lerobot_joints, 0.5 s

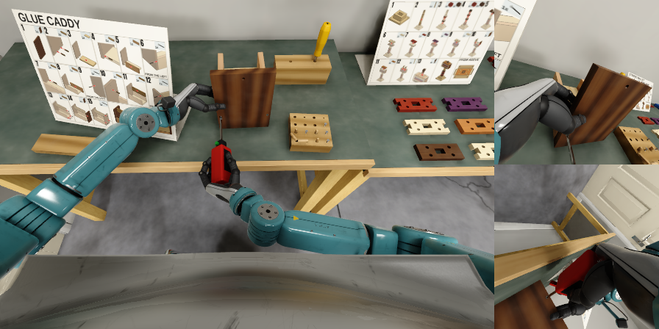R joints 26 18 -79 106 -39 -44 -37, 403 68 860, 99 7 -10, -11 92 -38, 35, tips 6 23 123, 22 71 125, 5 75 126. L joints 32 31 -40 89 69 -24 43, 560 72 910, 8 -90 -42, -100 -9 0, 11, tips 15 -38 122, 22 -64 126, 3 -65 126. Torso joints 328. Base. Head 0 62. Camera 125 0 1365, 47 0 -88, 0 -100 0
{"right_j1.pos": 25.7, "right_j2.pos": 18.4, "right_j3.pos": -79.5, "right_j4.pos": 106.4, "right_j5.pos": -39.2, "right_j6.pos": -44.0, "right_j7.pos": -37.5, "right_grip.pos": 36, "right_thumb_x.pos": 6.4, "right_thumb_y.pos": 23.0, "right_thumb_z.pos": 122.8, "right_index_x.pos": 22.3, "right_index_y.pos": 70.5, "right_index_z.pos": 124.7, "right_middle_x.pos": 5.2, "right_middle_y.pos": 75.4, "right_middle_z.pos": 125.8, "left_j1.pos": 32.0, "left_j2.pos": 31.1, "left_j3.pos": -40.2, "left_j4.pos": 88.9, "left_j5.pos": 68.6, "left_j6.pos": -23.7, "left_j7.pos": 43.4, "left_grip.pos": 11, "left_thumb_x.pos": 15.3, "left_thumb_y.pos": -38.3, "left_thumb_z.pos": 122.4, "left_index_x.pos": 22.0, "left_index_y.pos": -63.9, "left_index_z.pos": 126.3, "left_middle_x.pos": 2.8, "left_middle_y.pos": -64.8, "left_middle_z.pos": 126.0, "t1.pos": 328.4, "forward.pos": 0.0, "left.pos": 0.0, "turn_left.pos": 0.0, "pan.pos": 0.0, "tilt.pos": 62.1}

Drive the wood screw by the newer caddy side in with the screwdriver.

{"right_j1.pos": 26.4, "right_j2.pos": 18.4, "right_j3.pos": -78.7, "right_j4.pos": 105.7, "right_j5.pos": -39.3, "right_j6.pos": -42.9, "right_j7.pos": -36.8, "right_grip.pos": 21, "right_thumb_x.pos": 19.1, "right_thumb_y.pos": 62.4, "right_thumb_z.pos": 108.4, "right_index_x.pos": 19.6, "right_index_y.pos": 45.3, "right_index_z.pos": 116.8, "right_middle_x.pos": 4.1, "right_middle_y.pos": 57.4, "right_middle_z.pos": 120.1, "left_j1.pos": 31.5, "left_j2.pos": 31.3, "left_j3.pos": -40.7, "left_j4.pos": 89.5, "left_j5.pos": 68.8, "left_j6.pos": -24.5, "left_j7.pos": 43.5, "left_grip.pos": 0, "left_thumb_x.pos": 21.5, "left_thumb_y.pos": -76.5, "left_thumb_z.pos": 98.3, "left_index_x.pos": 18.9, "left_index_y.pos": -28.3, "left_index_z.pos": 107.9, "left_middle_x.pos": 4.6, "left_middle_y.pos": -44.0, "left_middle_z.pos": 116.5, "t1.pos": 328.4, "forward.pos": 0.1, "left.pos": 0.0, "turn_left.pos": 0.0, "pan.pos": 0.1, "tilt.pos": 62.0}
